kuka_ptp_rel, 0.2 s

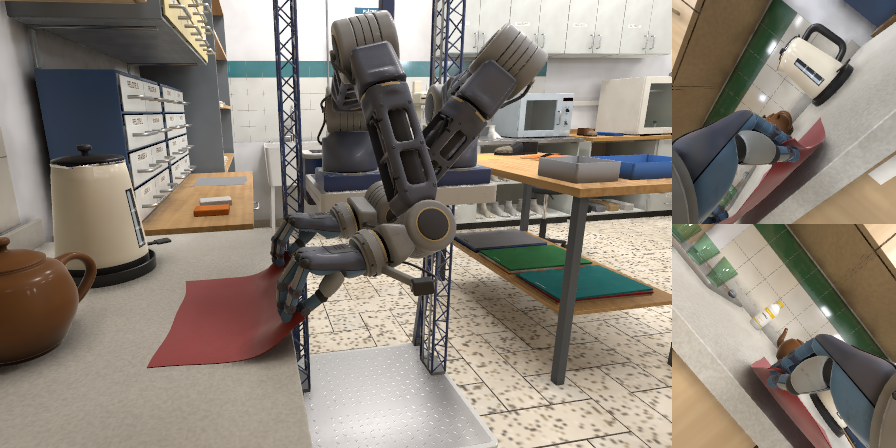R joints 9 69 12 84 79 -80 -30, 776 -341 45, 10 -60 -79, 14 -78 61, 0, tips 11 33 105, 18 43 106, 3 41 105, -10 38 102. L joints -6 74 41 105 -57 -38 -16, 554 -341 45, 5 -62 -78, -7 78 -62, 0, tips 12 -34 106, 19 -42 105, 2 -43 106, -10 -38 103. Torso joints 617. Camera 1283 -373 293, -95 18 -25, 19 98 -2

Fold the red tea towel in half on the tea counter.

R: PTP_REL {A1 1.09, A2 -5.33, A3 0.42, A4 2.67, A5 0.69, A6 0.53, A7 -2.75}
L: PTP_REL {A1 0.72, A2 -5.24, A3 2.50, A4 2.40, A5 2.64, A6 2.44, A7 1.18}
